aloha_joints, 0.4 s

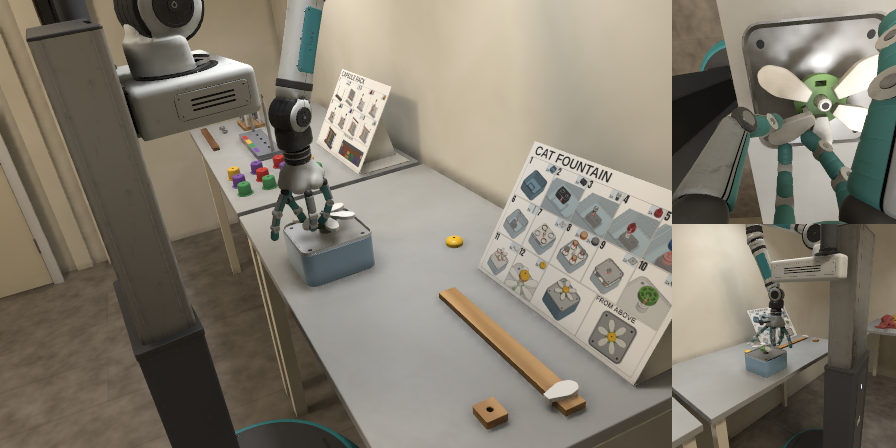R joints -10 59 142 -12 -25 85, 274 62 146, 3 9 -100, 44 -89 -7, 32, tips 0 -16 146, 112 -36 130, 16 24 149, -15 23 150, -86 -28 147. Torso joints 973. Base. Camera -122 -983 686, 36 82 -45, 87 -46 -14
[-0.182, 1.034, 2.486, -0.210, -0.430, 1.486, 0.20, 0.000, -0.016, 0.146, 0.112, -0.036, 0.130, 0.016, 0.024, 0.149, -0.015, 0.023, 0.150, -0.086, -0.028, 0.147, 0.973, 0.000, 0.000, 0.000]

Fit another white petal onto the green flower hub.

[-0.247, 1.038, 2.487, -0.083, -0.438, 1.433, 0.11, 0.000, -0.012, 0.144, 0.112, -0.036, 0.130, 0.016, 0.022, 0.149, -0.014, 0.020, 0.148, -0.086, -0.028, 0.146, 0.973, 0.000, 0.000, 0.000]
